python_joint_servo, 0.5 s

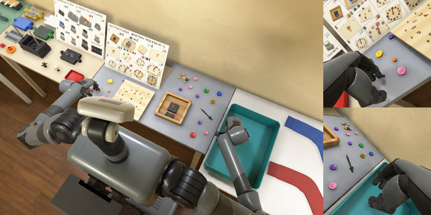R joints -3 63 -29 120 29 -47 35, 489 -280 146, 0 0 -100, 97 25 0, 27, tips 17 26 123, 26 69 124, 6 70 124, -15 72 121. L joints -28 50 5 96 59 -34 -11, 381 545 48, 0 0 -100, -100 -1 0, 32, tips 17 -23 123, 26 -71 125, 6 -71 124, -13 -40 67. Torso joints 765. Base. Camera -41 -221 1283, 38 24 -89, 48 -88 -4
right.servo_j([-0.056, 1.099, -0.511, 2.096, 0.512, -0.813, 0.608])
right.gripper.move(0.027)
right.move_thumb(0.017, 0.026, 0.123)
right.move_index(0.026, 0.069, 0.124)
right.move_middle(0.006, 0.070, 0.124)
right.move_ring(-0.015, 0.072, 0.121)
left.servo_j([-0.482, 0.866, 0.083, 1.674, 1.024, -0.600, -0.198])
left.gripper.move(0.032)
left.move_thumb(0.017, -0.023, 0.123)
left.move_index(0.026, -0.071, 0.125)
left.move_middle(0.006, -0.071, 0.124)
left.move_ring(-0.013, -0.040, 0.067)
torso.move(0.765)
base.move(0.000, 0.000, 0.000)

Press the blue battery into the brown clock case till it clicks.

right.servo_j([-0.056, 1.099, -0.511, 2.096, 0.512, -0.814, 0.608])
right.gripper.move(0.032)
right.move_thumb(0.017, 0.023, 0.123)
right.move_index(0.026, 0.071, 0.125)
right.move_middle(0.006, 0.071, 0.124)
left.servo_j([-0.464, 0.905, 0.100, 1.643, 1.096, -0.614, -0.237])
left.gripper.move(0.035)
left.move_thumb(0.017, -0.021, 0.123)
left.move_index(0.026, -0.073, 0.125)
left.move_middle(0.006, -0.073, 0.124)
